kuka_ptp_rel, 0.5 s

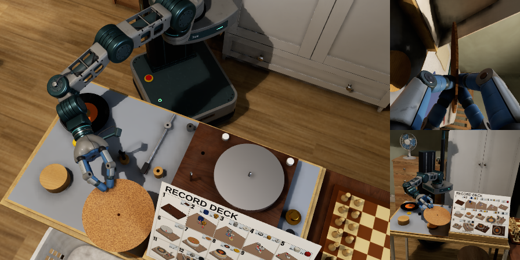R joints 39 33 74 37 -71 5 25, 668 -543 927, 98 4 -20, 17 -70 69, 4, tips 0 -10 157, 14 0 157, 0 13 156, -11 0 156. Torso joints 481. Base. Camera 1121 -487 2053, -40 20 -89, 43 90 1

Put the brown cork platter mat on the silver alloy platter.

PTP_REL {A1 -0.92, A2 1.34, A3 -0.93, A4 0.98, A5 -0.68, A6 -0.86, A7 -0.11}
GRIP(0.0)
SET_thumb({thumb_x 0.0, thumb_y 0.3, thumb_z -1.2})
SET_index({index_x 0.3, index_y 0.0, index_z -1.2})
SET_ring({ring_x -0.5, ring_y 0.0, ring_z 1.2})
